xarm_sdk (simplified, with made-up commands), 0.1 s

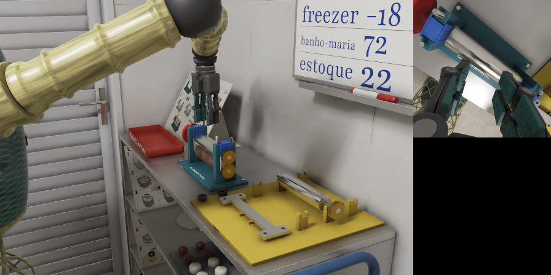R 751 -44 201, 0 -1 -100, 26 -97 1, 44. Base. Camera 88 -1170 546, 48 82 -30, 86 -51 -2
arm.set_servo_cartesian([750.8, -44.0, 201.2, 179.4, 0.2, 15.1])
arm.set_gripper_position(331)
base.move(0.0, 0.0, 0.0)

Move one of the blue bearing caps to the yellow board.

arm.set_servo_cartesian([760.1, 2.2, 199.9, 179.8, -0.1, 5.6])
base.move(0.2, 0.0, 0.0)
